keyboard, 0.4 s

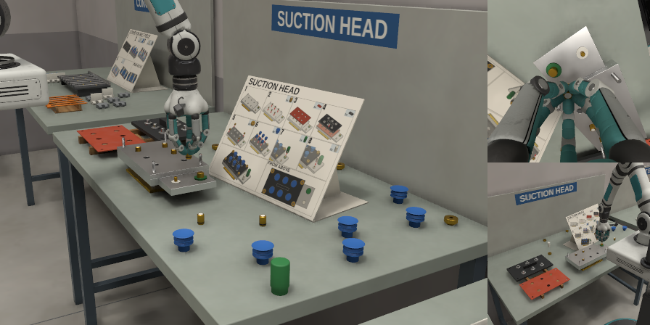R -138 399 1326, 1 100 0, -54 1 84, 10, tips 0 -14 146, 12 -4 146, 7 10 146, -8 10 146, -13 -5 146. Base. Camera 526, 0 31 95, 100 0 0

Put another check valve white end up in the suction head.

> a77 r11 w73 x10
